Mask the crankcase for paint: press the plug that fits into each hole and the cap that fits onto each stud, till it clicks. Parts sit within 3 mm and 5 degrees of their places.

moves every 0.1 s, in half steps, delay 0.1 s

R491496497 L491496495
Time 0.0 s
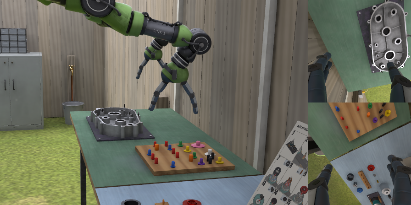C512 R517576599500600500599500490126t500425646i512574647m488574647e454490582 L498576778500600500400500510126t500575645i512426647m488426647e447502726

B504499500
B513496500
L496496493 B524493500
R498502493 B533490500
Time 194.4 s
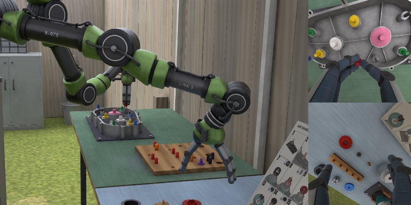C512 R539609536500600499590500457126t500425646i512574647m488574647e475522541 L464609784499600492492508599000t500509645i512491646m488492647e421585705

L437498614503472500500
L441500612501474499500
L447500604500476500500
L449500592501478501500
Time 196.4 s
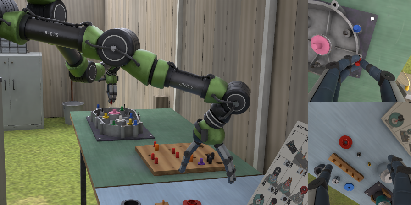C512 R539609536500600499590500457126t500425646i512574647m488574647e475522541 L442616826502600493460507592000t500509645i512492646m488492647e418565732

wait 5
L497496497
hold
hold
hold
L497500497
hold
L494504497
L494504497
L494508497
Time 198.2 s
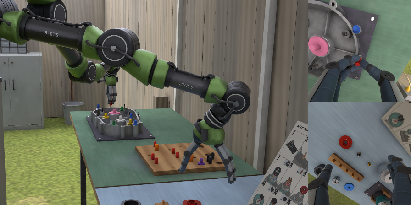C512 R539609536500600499590500457126t500425646i512574647m488574647e475522541 L441618825502600493460507592000t500509645i512492646m488492647e418566732

L499508499
L499508499
hold
hold
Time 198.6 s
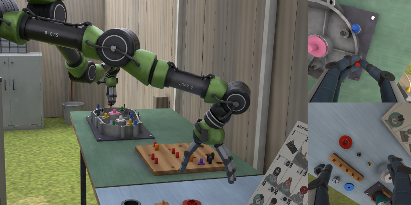C512 R539609536500600499590500457126t500425646i512574647m488574647e475522541 L441620826502600493460507592000t500509645i512492646m488492647e418566732

hold
hold
L499500499t500495498
L499502499i500503499
L497506497
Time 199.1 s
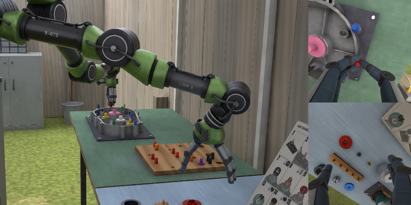C512 R539609536500600499590500457126t500425646i512574647m488574647e475522541 L442620826502600493460507592000t500509645i512492646m488492647e418566732

L497506497
L497508497
L497508497
L497508497
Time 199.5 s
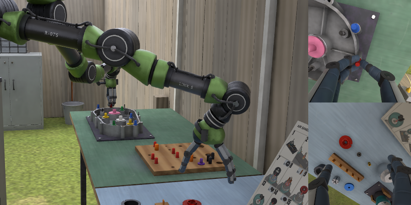C512 R539609536500600499590500457126t500425646i512574647m488574647e475522541 L441621825502600493460507592000t500508645i512492646m488492647e418566732

L499508499t500495498i500504499m500506498
L499508499t500494498
Li500505498m500506497
hold
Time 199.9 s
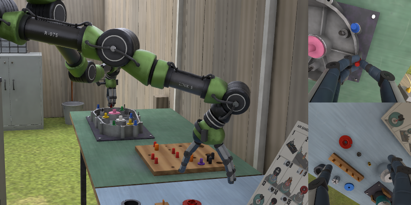C512 R539609536500600500590500457126t500425646i512574647m488574647e475522541 L442622826502600493460507592000t500507645i512492646m488492647e418566732

hold
L497504497
L497500497
L497496497
L499494499
L497490497
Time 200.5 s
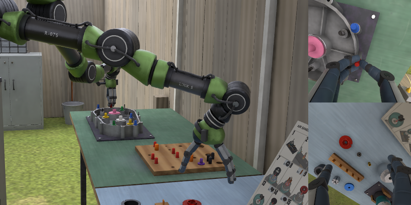C512 R539609536500600499590500457126t500425646i512574647m488574647e475522542 L441622826502600493460507592000t500507645i512492646m488492647e418566732

L497488497t500496498i500503499m500506498
Lt500497499m500505499
Lt500496498m500506498
Lt500495498
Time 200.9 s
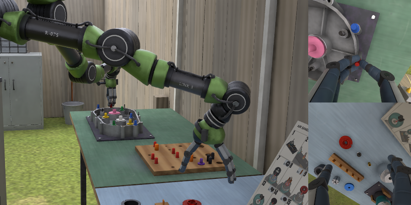C512 R539609536500600499590500457126t500425646i512574647m488574647e475522541 L441621826502600493460507592000t500508645i512492646m488492647e418566732

Lt500494497i500504498m500507497
Lt500495498m500506497
Lt500496499i500502499m500505498
hold
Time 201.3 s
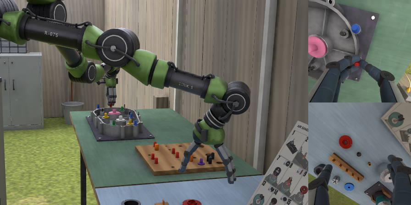C512 R539609536500600499590500457126t500425646i512574647m488574647e475522541 L441620825502600493460507592000t500507645i512493646m488492647e418566732

hold
L498494496t500497498
L498490496
L498486496
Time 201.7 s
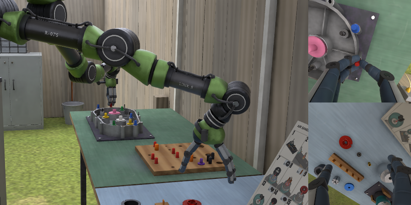C512 R539609536500600499590500457126t500425646i512574647m488574647e475522541 L441620826502600493460507592000t500508645i512492646m488492647e418566732

L497484497t500497499m500504498
L499484499
L499486499
hold
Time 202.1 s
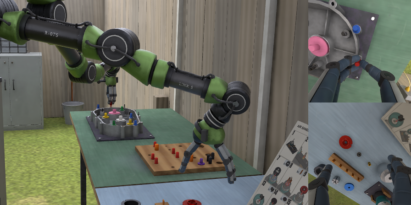C512 R539609536500600499590500457126t500425646i512574647m488574647e475522541 L441618825502600493460507592000t500508645i512492646m488492647e418566732

L499494499
hold
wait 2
L497498497503500503500
L497500497506500503500
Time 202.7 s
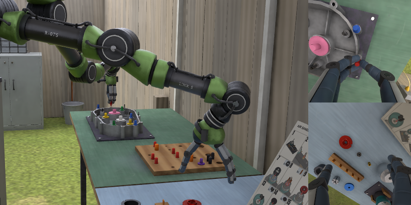C512 R539609536500600499590500457126t500425646i512574647m488574647e475522541 L442618825502600493460507592000t500508645i512492646m488492647e418566732

L497502497507500504500
L497504497507500504500
L497506497506500503500
L497506497
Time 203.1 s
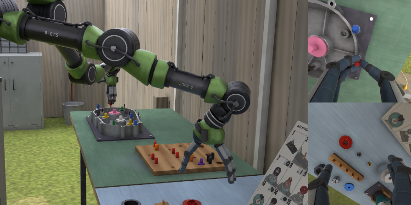C512 R539609536500600499590500457126t500425646i512574647m488574647e475522541 L441618825500600497460503592000t500508645i512492646m488492647e418567731

L497506497
L499506499
L500506497
L500506497
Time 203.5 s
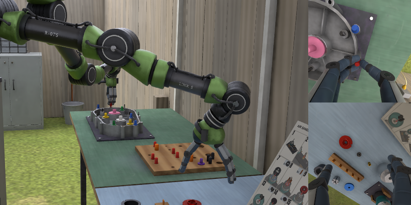C512 R539609536500600499590500457126t500425646i512574647m488574647e475522541 L441620825499600497460502592000t500508645i512492646m488492647e418568730

L499504499
L496502499
L496500499
hold
